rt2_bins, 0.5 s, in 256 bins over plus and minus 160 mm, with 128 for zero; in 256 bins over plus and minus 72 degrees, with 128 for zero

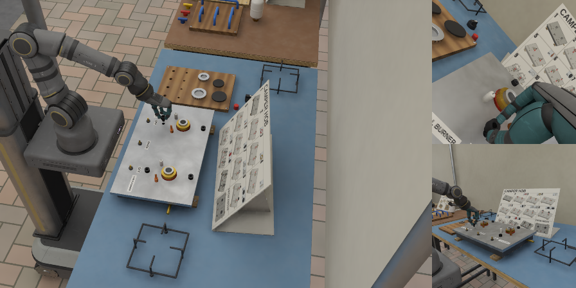R 372 67 76, 1 -1 -100, 100 1 1, 5, tips 13 25 104, 13 49 105, 6 38 55. Base. Camera 713 -1008 1229, -9 65 -76, 98 17 3

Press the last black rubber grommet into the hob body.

0 128 123 123 130 125 128 255 128 128 128 128 128 128 128 128 128 128 128 128
